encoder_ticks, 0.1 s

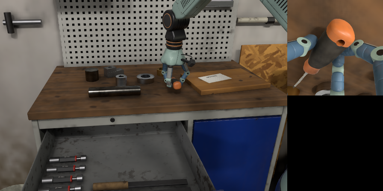R joints 21 36 85 2 47 -71, 532 -213 232, 6 -5 -100, 65 76 0, 21, tips 0 -36 146, 12 8 141, 0 5 144. Torso joints 268. Camera 10 625 607, 57 -72 -40, -78 -62 0
2283,2456,3013,2069,2586,1243,21,0,-36,146,12,8,141,0,5,144,268

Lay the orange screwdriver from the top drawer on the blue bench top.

2283,2463,3015,2066,2573,1255,7,1,-16,140,7,4,138,3,-15,135,268
